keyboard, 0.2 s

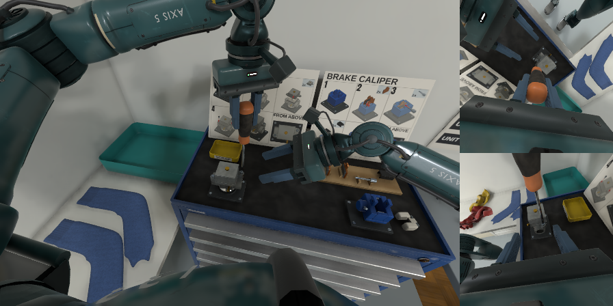R 88 346 311, -81 55 18, 21 0 98, 66. L 31 234 339, 2 100 1, -95 2 -31, 29. Base. Head 15 44. Camera 473, 0 70 72, 100 0 0

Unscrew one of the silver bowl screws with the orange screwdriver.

L> d1 w1 e26 x29
